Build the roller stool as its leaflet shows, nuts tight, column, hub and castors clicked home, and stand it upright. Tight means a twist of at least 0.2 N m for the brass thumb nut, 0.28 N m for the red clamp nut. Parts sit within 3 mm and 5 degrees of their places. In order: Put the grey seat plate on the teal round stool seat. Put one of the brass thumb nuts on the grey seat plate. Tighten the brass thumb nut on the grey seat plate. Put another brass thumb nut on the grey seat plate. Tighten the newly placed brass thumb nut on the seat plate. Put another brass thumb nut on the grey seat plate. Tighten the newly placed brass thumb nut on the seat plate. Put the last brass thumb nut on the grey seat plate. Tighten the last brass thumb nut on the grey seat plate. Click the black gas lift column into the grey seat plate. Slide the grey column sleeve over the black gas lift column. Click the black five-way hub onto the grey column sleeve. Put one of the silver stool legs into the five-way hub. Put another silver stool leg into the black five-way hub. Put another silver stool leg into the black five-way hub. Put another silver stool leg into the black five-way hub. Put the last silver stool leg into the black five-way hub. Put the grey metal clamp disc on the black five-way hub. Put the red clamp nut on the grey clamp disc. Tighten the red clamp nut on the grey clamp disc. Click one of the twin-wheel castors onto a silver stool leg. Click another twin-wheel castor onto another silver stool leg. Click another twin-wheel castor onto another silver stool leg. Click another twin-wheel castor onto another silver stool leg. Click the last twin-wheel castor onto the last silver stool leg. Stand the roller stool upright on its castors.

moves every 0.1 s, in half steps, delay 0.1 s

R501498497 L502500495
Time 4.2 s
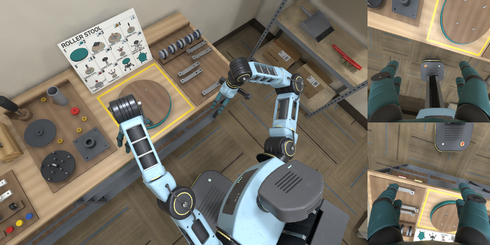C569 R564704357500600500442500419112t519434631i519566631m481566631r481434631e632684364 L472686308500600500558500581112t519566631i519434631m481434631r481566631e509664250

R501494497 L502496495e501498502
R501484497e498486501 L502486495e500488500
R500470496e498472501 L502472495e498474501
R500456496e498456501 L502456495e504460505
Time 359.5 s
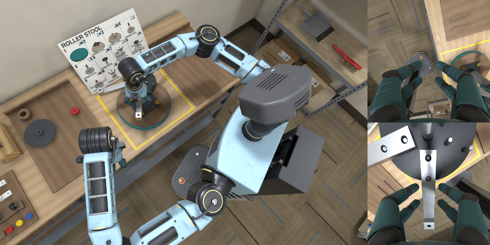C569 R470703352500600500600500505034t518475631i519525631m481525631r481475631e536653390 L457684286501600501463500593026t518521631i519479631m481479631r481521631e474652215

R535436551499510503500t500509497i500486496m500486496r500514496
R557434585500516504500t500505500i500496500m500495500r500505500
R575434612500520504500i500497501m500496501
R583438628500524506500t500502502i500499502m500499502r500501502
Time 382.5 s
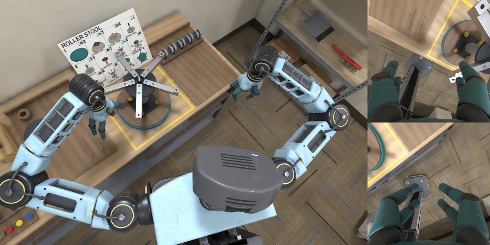C569 R578684351501600500600499508036t519474631i519526631m481526631r481474631e639653315 L446684322501600500543500590112t518565631i519434631m481434631r481566631e406652260

B492542429
B493540434
B493536440
B493532446
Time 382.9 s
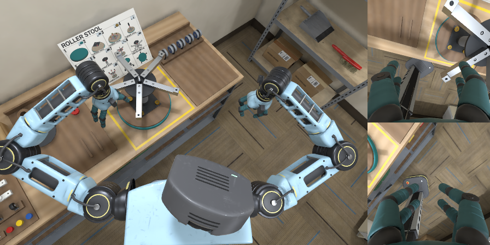C569 R583684330501600500599499484036t519474631i519526631m481526631r481474631e633653277 L449684333501600500563500578112t518565631i519434631m481434631r481566631e394652285

B493529452
B494525459
B496520466
B497515474
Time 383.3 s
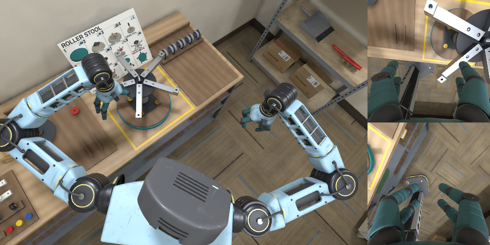C569 R584684318501600500596499472036t519474631i519526631m481526631r481474631e627653260 L451684339501600500573500569112t518565631i519434631m481434631r481566631e391652298

B497510483
B498505491
hold
hold
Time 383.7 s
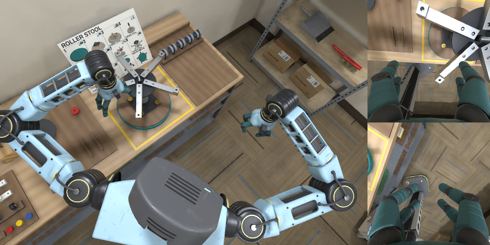C569 R584684315501600500595499469036t519474631i519526631m481526631r481474631e625653255 L452684340501600500575500566112t518565631i519434631m481434631r481566631e390652301

hold
hold
hold
hold
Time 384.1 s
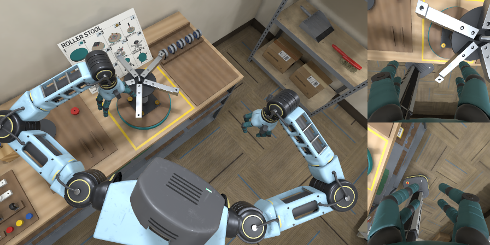C569 R585684315501600500595499469036t519474631i519526631m481526631r481474631e625653255 L452684340501600500575500566112t518565631i519434631m481434631r481566631e390652301

hold
hold
L483508496t501495500i500506500m500506500r500494500
L463520493t501488500i500512500m500512500r500488500
L427540488t500488500i500512500m500511500r500488500
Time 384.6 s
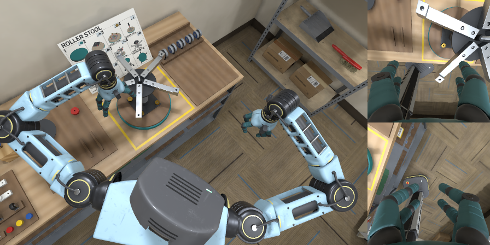C569 R585684315501600500595499469036t519474631i519526631m481526631r481474631e625653255 L451685340501600500575500566109t519563631i519437631m481437632r481563631e389653299

L395556484500502500500t500489500i500511500m500511500r500489500
L372570480t500489500i500511500m500510500r500489500
L358576479t500489494i500511497m500511499r500489497
L354578478501502502500t500489489i500511492m500510494r500489492
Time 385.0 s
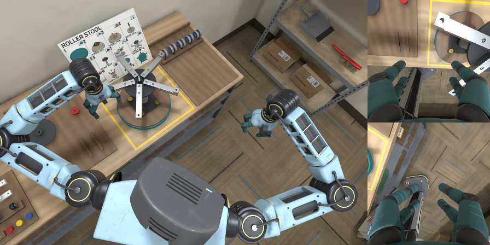C569 R584684315501600500595499469036t519474631i519526631m481526631r481474631e625653255 L434695338501600500575499566080t519547631i519451631m481450632r481549631e379659282

L354580478t500484482i500514485m500511487r500486485
L354580478501502502500t500486485i500515483m500516482r500485483
Re499498503 L354582480501502502500t500489489i500512486m500514485r500488486e488514410
L353584483t500492494i500509490m500511489r500491490
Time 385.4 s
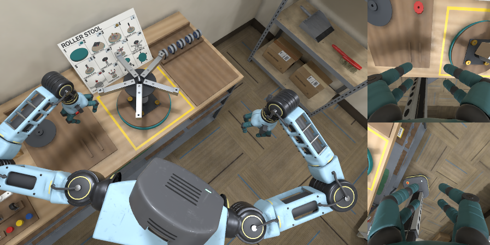C569 R584684315501600500595499469036t519474631i519526631m481526631r481474631e625653255 L409709335502600500576499565044t519529613i519468617m481467618r481532617e375661264

L354586485501502502500t500497497i500508494m500509493r500492494
L355588486t500497499i500503497m500502497r500497497
L356590488501502504500i500503499m500502498r500497499
Re499500503 L357592492501502504500i500501499r500499499e500506496
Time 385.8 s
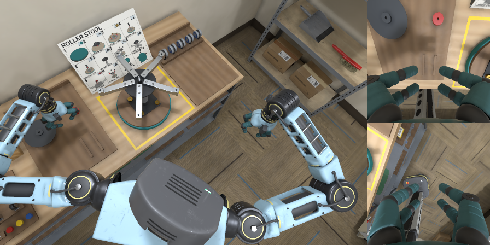C569 R584684315501600500595499469036t519474631i519526631m481526631r481474631e625653255 L388721332502600499577499564032t519524609i519476609m481476610r481524609e375662257

L358594494501502504500t500497499i500504498m500503498r500496498
L360596495t500499499i500502499m500501499r500499499
L360596495501502504500t500501500i500500501m500502500r500500501
L365598495t500501501i500499501r500501501
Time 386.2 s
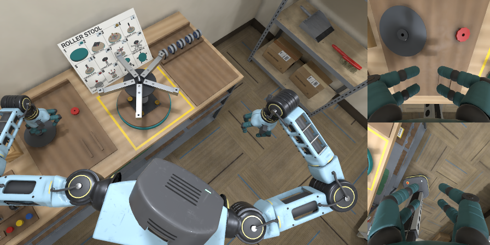C569 R584684315501600500595499469036t519474631i519526631m481526631r481474631e625653255 L361739331502600499578499563026t519521608i519479608m481477608r481522608e375663261

L374594496503502503500
L405578499504502505500
L442556501
L475532501
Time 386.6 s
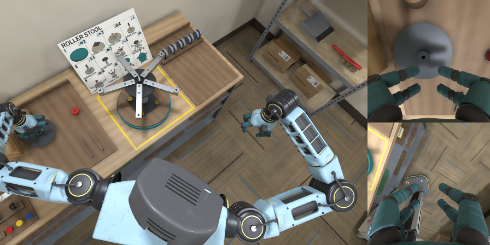C569 R584684315501600500595499469036t519474631i519526631m481526631r481474631e625653255 L342755330502600499578499562028t519522609i519478609m481478609r481522609e377665273

hold
hold
hold
hold
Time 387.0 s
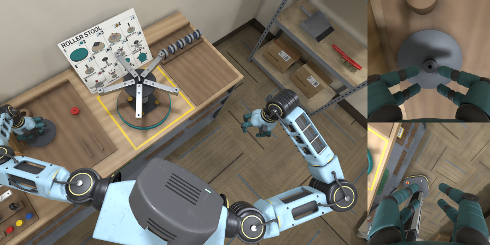C569 R584684315501600500595499469036t519474631i519526631m481526631r481474631e625653255 L340758330500600500578500562028t519522609i519478609m481478609r481522609e377665275

hold
hold
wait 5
L501512504
L502528506
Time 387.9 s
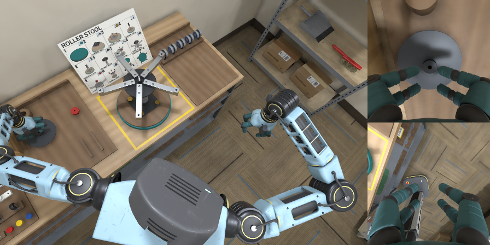C569 R584684315501600500595499469036t519474631i519526631m481526631r481474631e625653255 L340758331500600500578500562028t519522609i519478609m481478609r481522609e377665275

L502542506
L503546501
L502538499
L501526497
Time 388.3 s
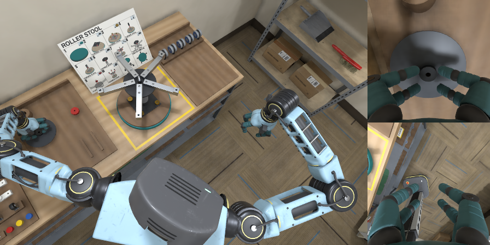C569 R584684315501600500595499469036t519474631i519526631m481526631r481474631e625653255 L340766332500600500578500562028t519522609i519478609m481478609r481522609e379668281

L501514497
hold
hold
Lt500495500i500505500m500505500r500495500
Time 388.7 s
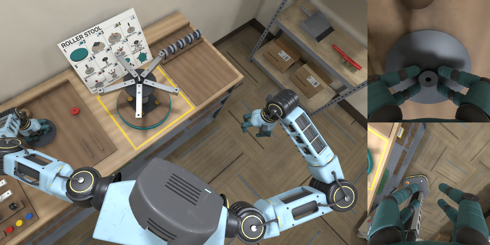C569 R584684315501600500595499469036t519474631i519526631m481526631r481474631e625653255 L340768331500600500578500562028t519522609i519478609m481478609r481522609e380668283

hold
Lt500495500i500505500m500505500r500495500
Lt500495500i500505500m500505500r500495500
L501500497t500495500i500505500m500505500r500495500
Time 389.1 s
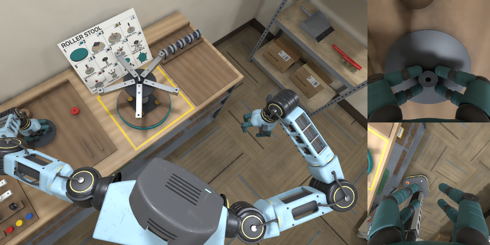C569 R584684315501600500595499469036t519474631i519526631m481526631r481474631e625653255 L340768331500600500578500562017t519516609i519483609m481484609r481517609e380668283

L501502497t500499500i500499500m500505500r500495500
Lt500501500m500505500r500495500
L501504497i500498500m500505500r500495500
Lm500499500r500495500
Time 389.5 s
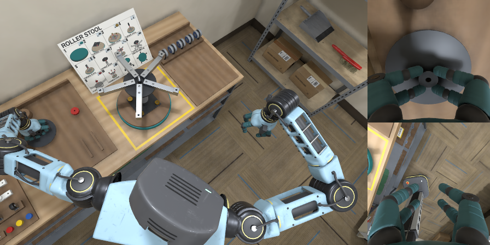C569 R584684315501600500595499469036t519474631i519526631m481526631r481474631e625653255 L340768331500600500578500562016t519515609i519483609m481488609r481512609e380669283

Lt500498499i500503499m500501499r500499499
Lt500495497i500508496m500506496r500495496
L501504497t500492495i500512493m500511492r500492493
Lt500492495i500512492m500512492r500490492
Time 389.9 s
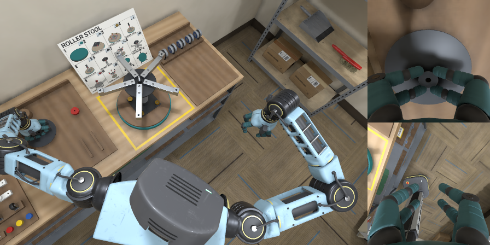C569 R584684315501600500595499469036t519474631i519526631m481526631r481474631e625653255 L340768331500600500578500562010t519512607i519486607m481491607r481509607e380669283

Li500510494r500490493
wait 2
L506478500
L516456502
L542422514500498500500
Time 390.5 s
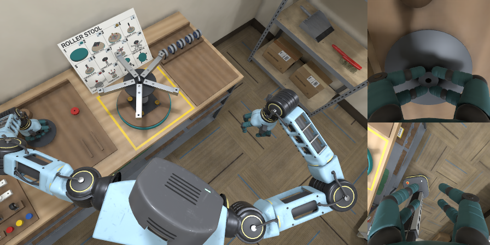C569 R584684316501600500595499469036t519474631i519526631m481526631r481474631e625653255 L341767332500600500579500562009t519512607i519487607m481491607r481508607e380669283

L573394521
L595376529
L606372533
L607374537
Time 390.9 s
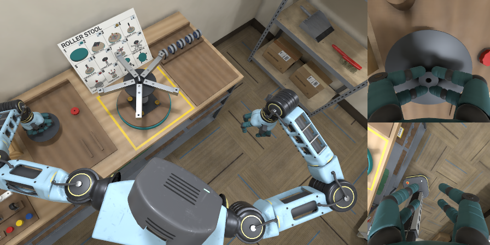C569 R584684315501600500595499469036t519474631i519526631m481526631r481474631e625653255 L355749336500600500578500562009t519512607i519487608m481491608r481508608e376663269

L610376538500498500500
L612376538
L613376537
L615374534499498498500
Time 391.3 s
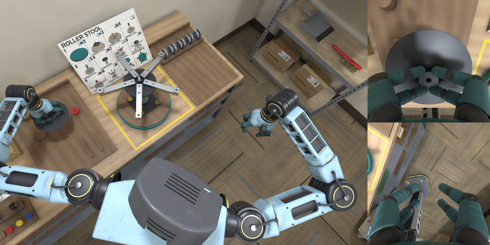C569 R584684316501600500595499469036t519474631i519526631m481526631r481474631e625653255 L370731342500600500578500563009t519512607i519487608m481491608r481508608e376662266

L615376534
L613376535499498498500
L613378537
L618384537500498500500
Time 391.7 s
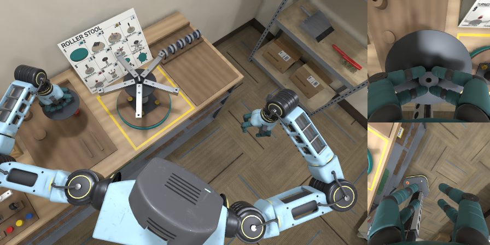C569 R584684315501600500595499469036t519474631i519526631m481526631r481474631e625653255 L389711349500600500577500564009t519512607i519487608m481491608r481508608e376661272

L622394538
L629410539500498500500
L634426540e546476596
L640444544499498498500e556472598
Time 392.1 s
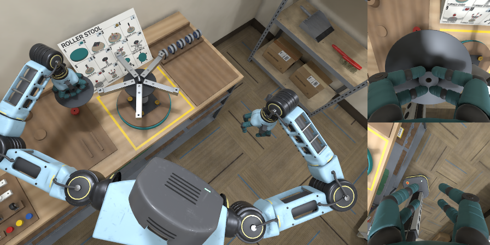C569 R584684315501600500595499469036t519474631i519526631m481526631r481474631e625653255 L412694357500600500576500565009t519512607i519487608m481491608r481508608e382658289

L642460545
L649476546
L654488547
L658498547502498499500
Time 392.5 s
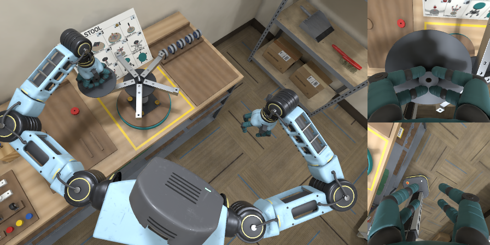C569 R584684315501600500595499469036t519474631i519526631m481526631r481474631e625653255 L436690366500600499575501566009t519512607i519487608m481491608r481508608e394654305

L659504549
L655508549502498499500
L644512544
L604518530
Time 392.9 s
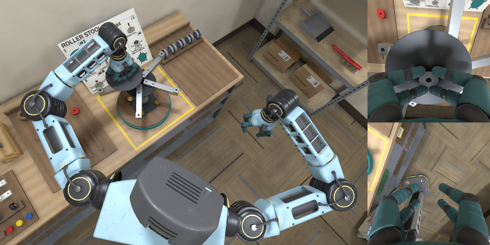C569 R585684316501600500595499469036t519474631i519526631m481526631r481474631e625653255 L461691375499600499575501567009t519512607i519487608m481491608r481508608e412653319

L562524514
L523518504
hold
hold
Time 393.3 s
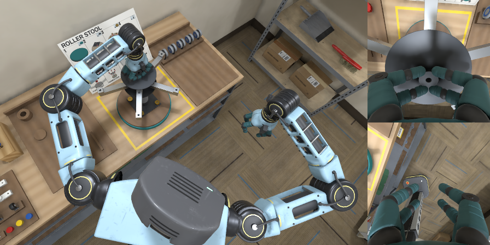C569 R585684315501600500595499469036t519474631i519526631m481526631r481474631e625653255 L469695377500600500575501567009t519512607i519487608m481491608r481508608e418654322

hold
L501496497
hold
hold
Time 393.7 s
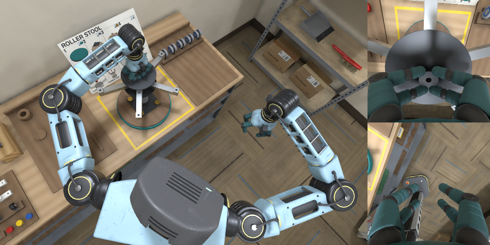C569 R585684315501600500595499469036t519474631i519526631m481526631r481474631e625653255 L469695377500600500575500567009t519512607i519487608m481491608r481508608e418654322

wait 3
L497494497
L496496495
hold
hold
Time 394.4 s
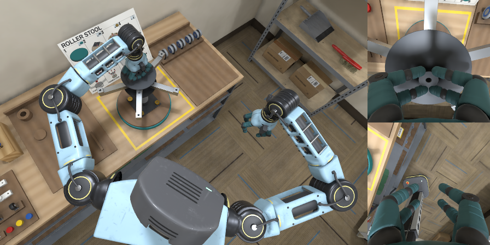C569 R585684315501600500595499469036t519474631i519526631m481526631r481474631e625653255 L469695377500600500575500567009t519512607i519487608m481491608r481508608e417654322

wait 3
L499498496
L499500496
L499504496
L499508498502500499500
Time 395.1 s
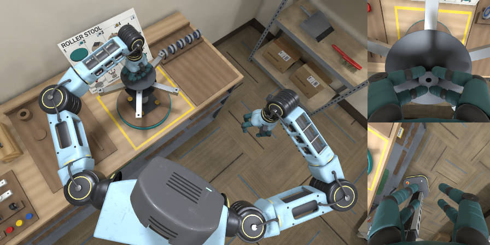C569 R585684315501600500595499469036t519474631i519526631m481526631r481474631e625653255 L469696377500600500575500567009t519512607i519487608m481491608r481508608e417654322

L499510498
L499510496
L499510496
L499510496
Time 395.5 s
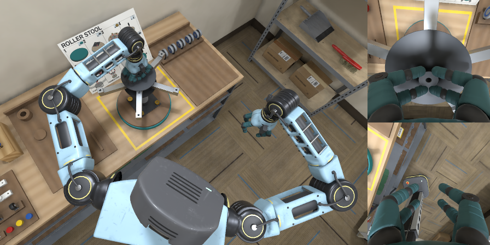C569 R585684315501600500595499469036t519474631i519526631m481526631r481474631e625653255 L469698377500600501575499567009t519512607i519487608m481491608r481508608e416655321

L499496496
hold
hold
hold
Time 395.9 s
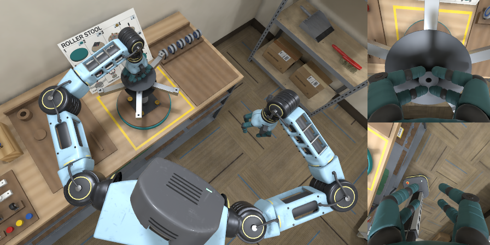C569 R585684315501600500595499469036t519474631i519526631m481526631r481474631e625653255 L469698377500600501575499567009t519512607i519487607m481491607r481508608e416655321

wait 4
L499498496
L499500496
hold
L499502496
hold
L499500496
L501498497
L499498496
L499496496
L498494494
hold
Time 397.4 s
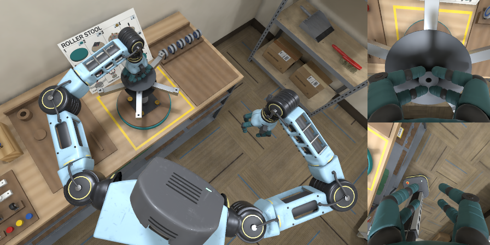C569 R585684315501600500595499469036t519474631i519526631m481526631r481474631e625653255 L469698377500600501575499567009t519512607i519487607m481491607r481508608e416655321

L497494497
L497492499
L498494501
L500498500
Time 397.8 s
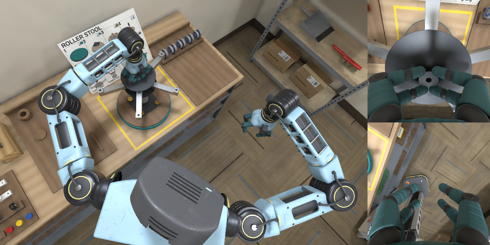C569 R585684315501600500595499469036t519474631i519526631m481526631r481474631e625653255 L468698377500600501575500567009t519512607i519487608m481491608r481508608e416655321

L499502498
L499502496
L499504496
L500504496
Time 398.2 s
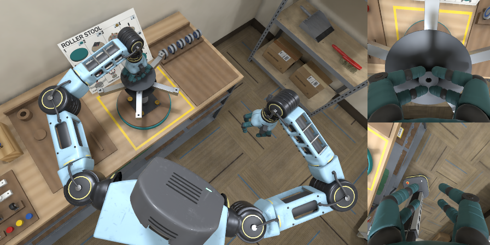C569 R585684315501600500595499469036t519474631i519526631m481526631r481474631e625653255 L468698377500600501575499567009t519512607i519487607m481491607r481508608e416655321

L500502496
L501498497
hold
L505496496
L507496495
hold
L503494497
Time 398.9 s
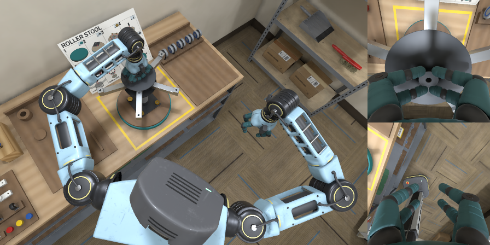C569 R584684315501600500595499469036t519474631i519526631m481526631r481474631e625653255 L469698377500600501575499567009t519512607i519487607m481491608r481508608e417655322

L500494496
L498496494
L498498494
L498500494
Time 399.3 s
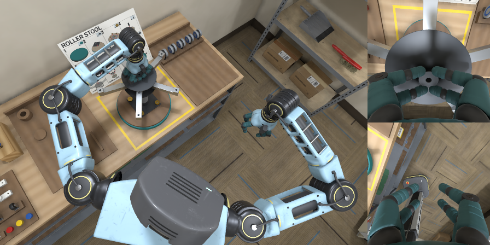C569 R585684315501600500595499469036t519474631i519526631m481526631r481474631e625653255 L469698377500600501575499566009t519512607i519487607m481491608r481508608e417655322

hold
L497502497
hold
L496500495
L495498493
L494498496
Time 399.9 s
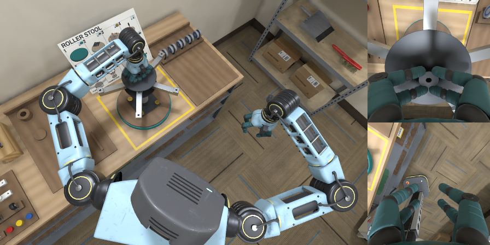C569 R585684315501600500595499469036t519474631i519526631m481526631r481474631e625653255 L469698377500600501575500566009t519512607i519487607m481491607r481508608e416655321

L492496497
L494494496
L500492496
L500496496
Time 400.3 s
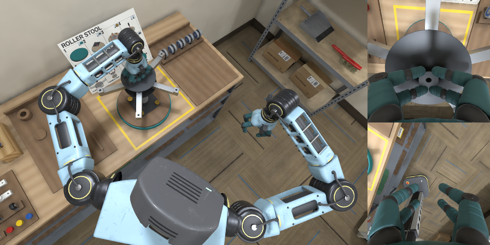C569 R585684315501600500595499469036t519474631i519526631m481526631r481474631e625653255 L469699377500600501575500567009t519512607i519487608m481491608r481508608e416655321

L500500496
L500504496
L499504498
L499504498
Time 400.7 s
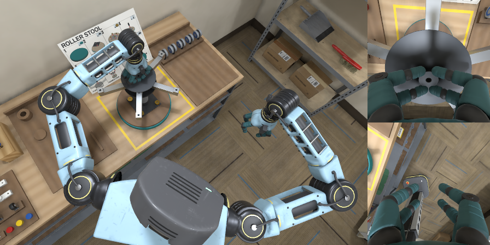C569 R585684315501600500595499469036t519474631i519526631m481526631r481474631e625653255 L469700376500600501575500567009t519512607i519487608m481491608r481508608e416656321

L499504498
L500504496
L500504496
L500504496
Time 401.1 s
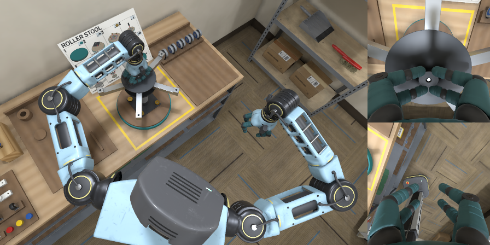C569 R585684315501600500595499469036t519474631i519526631m481526631r481474631e625653255 L469701377500600501575499567009t519512607i519487608m481491608r481508608e416657321

L499504498
L499504498
L499506496
L499506496
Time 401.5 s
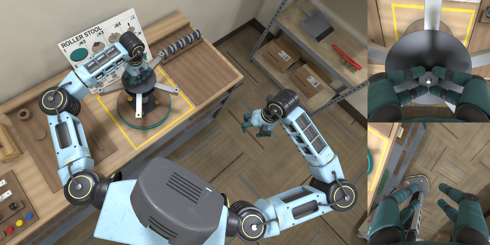C569 R585684315501600500595499469036t519474631i519526631m481526631r481474631e625653255 L469703377500600501575499566009t519512607i519487608m481491608r481508608e416657321

L499504496
L499504496
L499504496
L499504498
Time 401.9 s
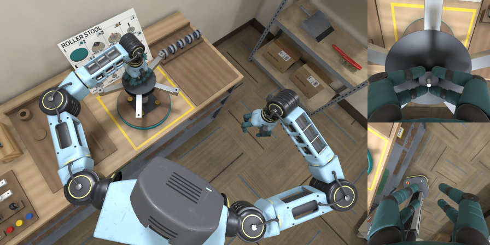C569 R585684315501600500595499469036t519474631i519526631m481526631r481474631e625653255 L469704377500600501575499566009t519512607i519487608m481491608r481508608e415658321

L499504498
L499506498
L499506498
hold
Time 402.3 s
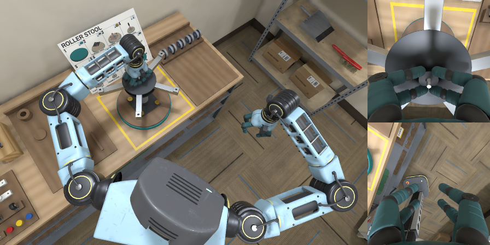C569 R585684315501600500595499469036t519474631i519526631m481526631r481474631e625653255 L469705377500600501575499567009t519512607i519487608m481491607r481508608e415658321

hold
hold
hold
L499496498
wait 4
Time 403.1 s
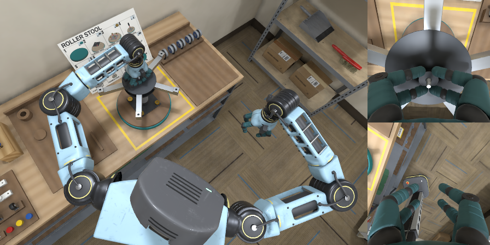C569 R585684315501600500595499469036t519474631i519526631m481526631r481474631e625653255 L469705377500600501575499566009t519512607i519487608m481491608r481508608e415658321

L499494496
hold
hold
L499498498
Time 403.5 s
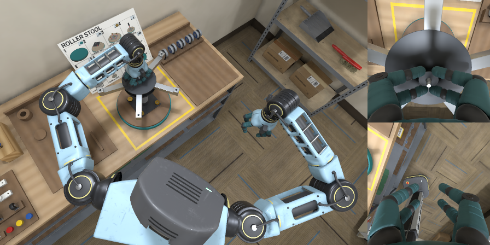C569 R585684315501600500595499469036t519474631i519526631m481526631r481474631e625653255 L469704377500600501575499566009t519512607i519487608m481491608r481508608e415658321

hold
L499502498t500494497i500509494m500508494r500492494
Lt500501499i500501498m500500498r500501498
Lt500508501i500493501m500489501r500511501
L499502498t500511502i500490502m500485502r500515502
Lt500511502i500489502m500485502r500515502
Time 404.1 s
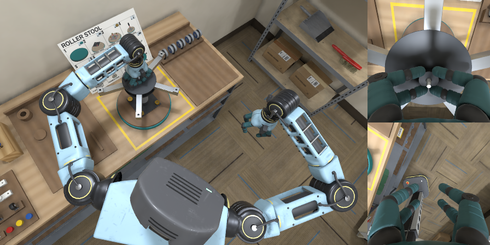C569 R585684315501600500595499469036t519474631i519526631m481526631r481474631e625653255 L469705377500600501575499567015t519516608i519485608m481487608r481513608e415658321

Lt500506501i500492501r500510501
Lm500493501r500507501
Li500497501r500505500
Lt500499500i500498501r500503500
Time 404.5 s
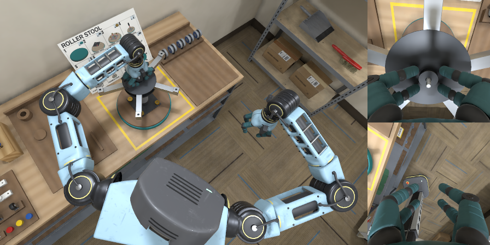C569 R585684315501600500595499469036t519474631i519526631m481526631r481474631e625653255 L469705377500600501575499567032t519524609i519476609m481476609r481525609e416658321

hold
Lm500498501
Li500499501r500501500
hold
Lm500499501
hold
Li500500501r500500501
L497500499m500499502
L497490499m500500502
L497476499
L499452496i500501500r500499500
L499436496m500501499
